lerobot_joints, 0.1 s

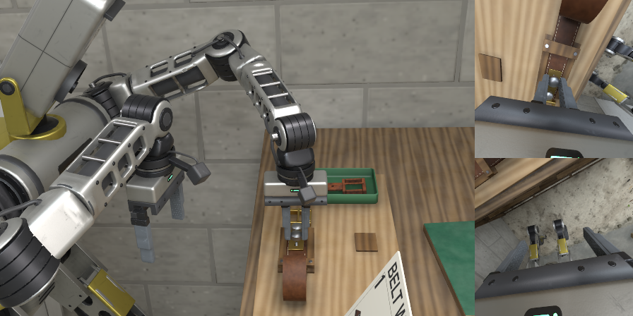R joints 112 39 -81 117 -64 102 -98, 330 -117 162, 0 0 -100, 0 -100 0, 110. L joints 113 17 -115 78 -64 78 157, 502 76 56, 0 0 -100, -97 -24 0, 20. Torso joints 255. Camera 740 -880 764, -30 82 -48, 95 31 -6
{"right_j1.pos": 112.2, "right_j2.pos": 38.6, "right_j3.pos": -81.1, "right_j4.pos": 117.0, "right_j5.pos": -63.7, "right_j6.pos": 101.6, "right_j7.pos": -97.5, "right_grip.pos": 100, "left_j1.pos": 113.0, "left_j2.pos": 17.4, "left_j3.pos": -114.9, "left_j4.pos": 78.4, "left_j5.pos": -64.3, "left_j6.pos": 78.3, "left_j7.pos": 157.4, "left_grip.pos": 19, "t1.pos": 255.1}

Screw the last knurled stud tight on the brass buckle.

{"right_j1.pos": 112.2, "right_j2.pos": 38.6, "right_j3.pos": -81.1, "right_j4.pos": 117.0, "right_j5.pos": -63.7, "right_j6.pos": 101.6, "right_j7.pos": -97.5, "right_grip.pos": 100, "left_j1.pos": 112.8, "left_j2.pos": 17.3, "left_j3.pos": -115.0, "left_j4.pos": 78.5, "left_j5.pos": -64.4, "left_j6.pos": 78.0, "left_j7.pos": 157.5, "left_grip.pos": 0, "t1.pos": 255.1}
